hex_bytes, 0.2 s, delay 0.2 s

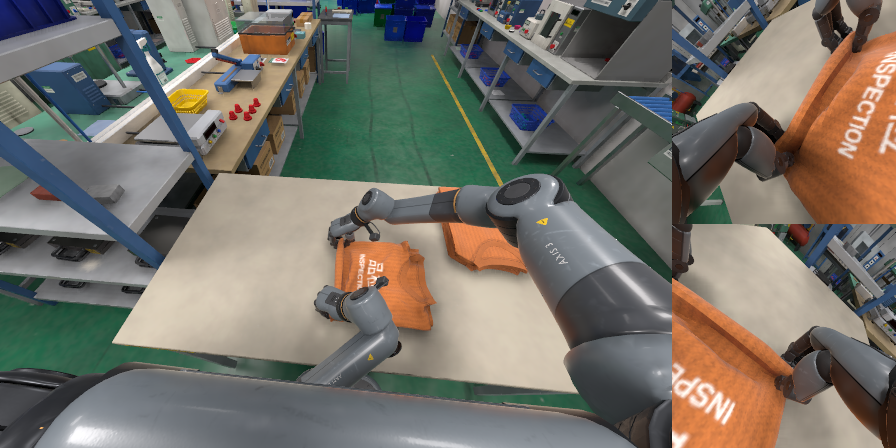R 22 661 424, 7 100 0, -99 7 8, 5, tips 17 39 121, 25 59 124, 6 60 125, -13 53 121. L -2 661 208, 6 100 -3, 84 -7 -54, 3, tips 18 -37 122, 24 -57 125, 6 -57 125, -13 -51 122. Base. Head 5 52. Camera 682, 0 79 62, 100 0 0

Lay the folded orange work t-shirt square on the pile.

7E881D77C7C28067FEFFF7FE8147F88008008008008008008008008008047F077B8367EA7F8FFF8008008007F980C7FD8008008008008008008008007FD800800
